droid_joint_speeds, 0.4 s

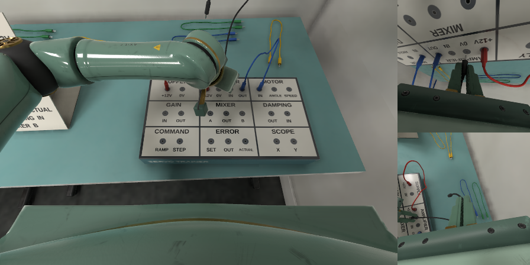R joints 113 32 -80 82 118 -74 159, 657 -68 344, 40 54 -74, 90 -7 44, 2. L joints 85 14 -88 109 67 -92 94, 514 -60 108, 51 -30 -81, 50 87 0, 11. Torso joints 220. Base. Head 0 66. Camera 178 0 499, 40 0 -91, 0 -100 0

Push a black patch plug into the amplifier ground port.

[0.00, 0.00, 0.00, 0.00, 0.00, 0.00, 0.00, 1.00, -0.04, -0.02, -0.01, -0.07, -0.02, 0.05, -0.05, 1.00, 0.000, 0.000, 0.000, 0.000, 0.00, 0.00]
